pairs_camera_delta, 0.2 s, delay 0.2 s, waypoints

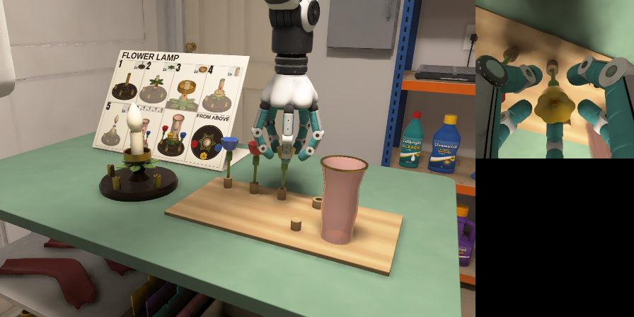R 94 -15 750, -1 94 33, 49 29 -82, 49, tips 0 -33 146, 31 -10 146, 19 26 147, -19 26 147, -31 -10 146. Base. Camera 338, 1 -95 -33

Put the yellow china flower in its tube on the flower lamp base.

position x=+0 y=+0 z=+0 rotation rx=-0.2 ry=+0.5 rz=+0.0 grip=-10 thumb thumb_x=+0 thumb_y=+5 thumb_z=+0 index index_x=-4 index_y=+1 index_z=+0 middle middle_x=-3 middle_y=-4 middle_z=+0 ring ring_x=+3 ring_y=-4 ring_z=+0 little little_x=+4 little_y=+1 little_z=+0 | base forward=+0 left=+0 turn_left=+0.0
